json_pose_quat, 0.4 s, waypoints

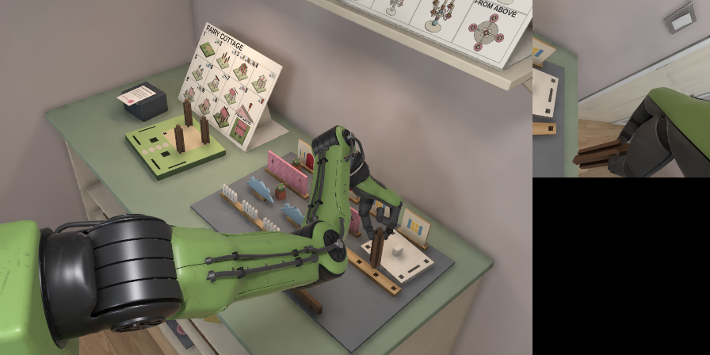R 361 -647 1059, -38 8 -92, -25 -97 2, 5, tips 16 32 124, 16 59 125, 6 45 62, -10 43 56. Base. Camera -323 -214 1859, 74 -20 -64, -25 -97 1
{"arm": {"position": [0.361, -0.647, 1.059], "rotation": [0.016, -0.972, 0.128, 0.195], "gripper": 0.005, "thumb": [0.016, 0.032, 0.124], "index": [0.016, 0.059, 0.125], "middle": [0.006, 0.045, 0.062], "ring": [-0.010, 0.043, 0.056]}, "base": [0.000, 0.000, 0.000]}

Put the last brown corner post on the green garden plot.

{"arm": {"position": [0.363, -0.647, 1.058], "rotation": [0.016, -0.972, 0.128, 0.196], "gripper": 0.000, "thumb": [0.018, 0.051, 0.118], "index": [0.019, 0.043, 0.118]}, "base": [0.073, 0.002, 0.063]}
